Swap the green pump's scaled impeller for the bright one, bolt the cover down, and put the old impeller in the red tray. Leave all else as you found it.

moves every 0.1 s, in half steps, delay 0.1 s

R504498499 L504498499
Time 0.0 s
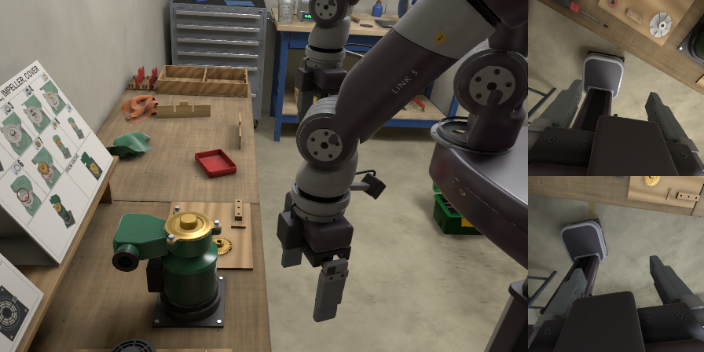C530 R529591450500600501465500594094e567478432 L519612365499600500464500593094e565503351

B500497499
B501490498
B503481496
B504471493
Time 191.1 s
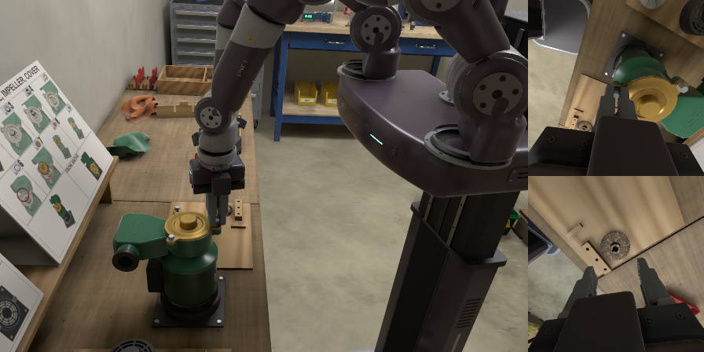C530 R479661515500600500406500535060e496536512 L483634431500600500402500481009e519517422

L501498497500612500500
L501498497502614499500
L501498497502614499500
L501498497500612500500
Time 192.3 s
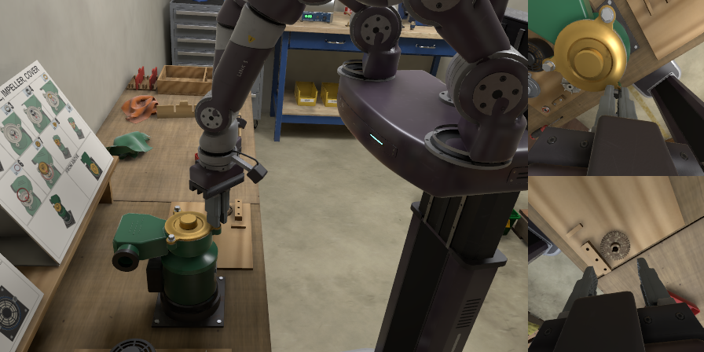C530 R479661515500600500406500535060e496536512 L483634431500600500576500566009e519517422

L502498499500614500500
L502500499500612500500
L502500499503612501500
L502500499502614499500
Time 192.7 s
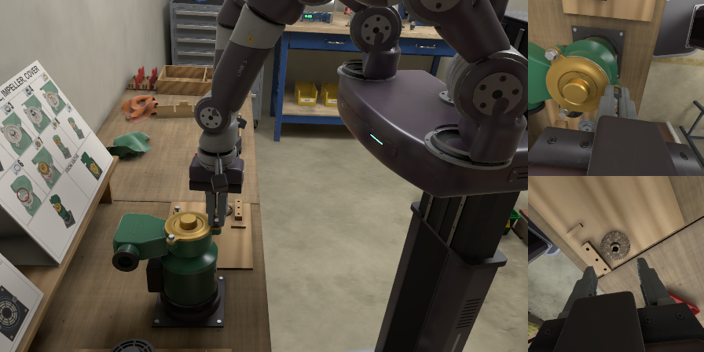C530 R479661515500600500406500535060e496536512 L483634430500600500596500473009e519517422

L502500499500612500500
L502500499501614502500
L502500499503612501500
L502500499500604500500
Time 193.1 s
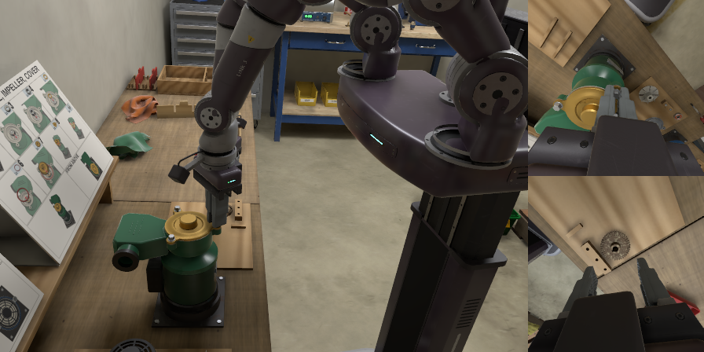C530 R479661515500600500406500535060e496536512 L483634431500600500542500409009e519518422

L504500499500566500500
hold
hold
hold
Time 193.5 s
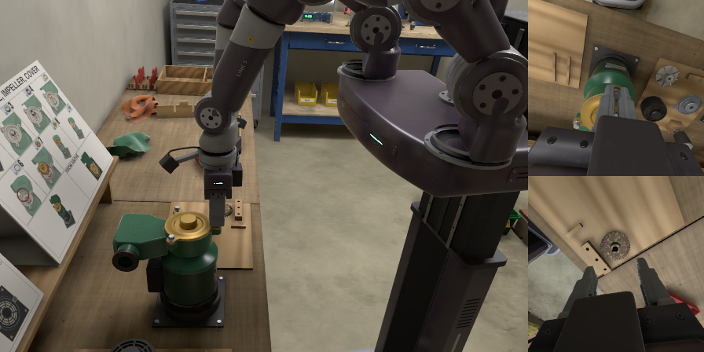C530 R479661515500600500406500535060e496536512 L483634431500600500514500401009e519517423

L504500499500500500514
L504500499500500500508
hold
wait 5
L501498497500474500500
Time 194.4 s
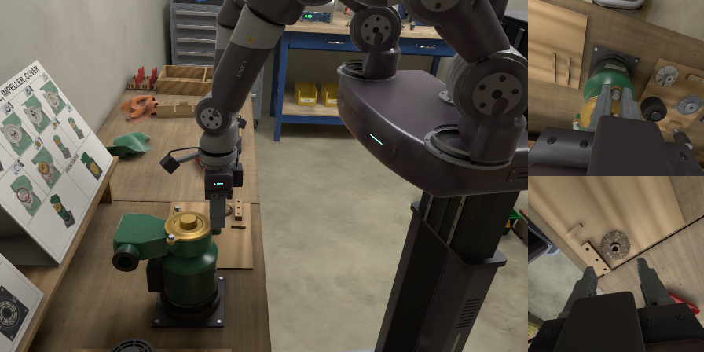C530 R479661515500600500406500535060e496536512 L483634431500600500514500401017e519518423

L501498497500428500500
L502498499501396502500
L502498499501388502500
L502498499500386500500
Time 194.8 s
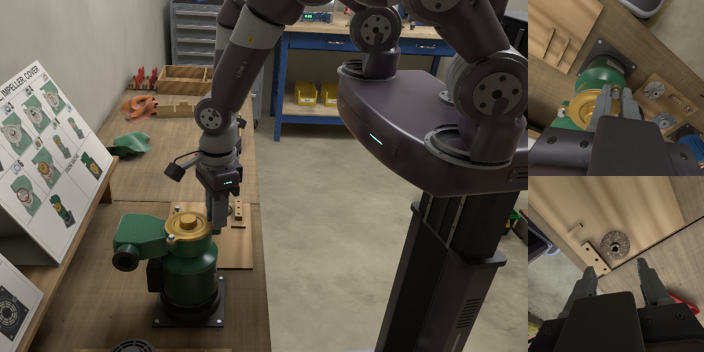C530 R479661515500600500406500535060e496536512 L483634431500600500566500425017e519518422

L502498499500386500500
L502498499500386500500
L504498499500386500500
L503498497500388500500
